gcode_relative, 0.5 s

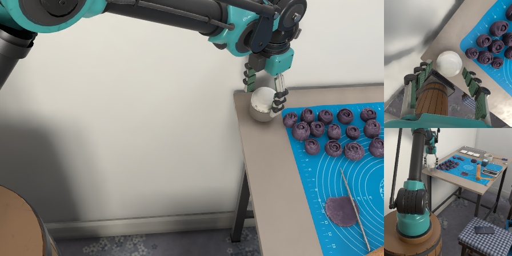R 852 328 58, 0 0 -100, 50 -87 0, 78. Camera 614 -401 879, 7 62 -78, 100 -9 2

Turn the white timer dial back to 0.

G91 G1 X8.4 Y4.7 Z-1.5
